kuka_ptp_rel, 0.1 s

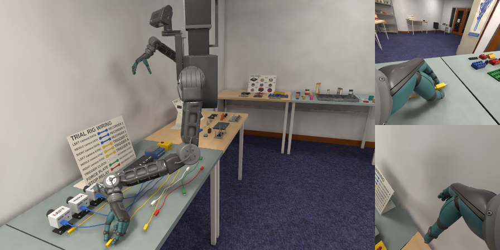R joints 111 89 -73 130 -90 91 -140, 399 -352 552, 0 0 -100, 100 0 0, 96, tips 15 -12 123, 21 106 124, 4 106 125, -13 107 122. L joints -1 14 15 78 -39 -88 153, 362 616 14, 29 57 -76, 87 -48 -3, 12, tips 16 -28 125, 15 -67 126, 7 -43 74, -10 -40 66. Torso joints 495. Base. Camera 24 1303 681, 4 -95 -30, -100 -3 -4

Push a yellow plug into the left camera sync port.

L: PTP_REL {A1 -0.07, A2 0.00, A3 0.02, A4 0.06, A5 0.01, A6 0.00, A7 -0.02}
L: GRIP(5.6)
L: SET_thumb({thumb_x 1.0, thumb_y 0.0, thumb_z 0.0})
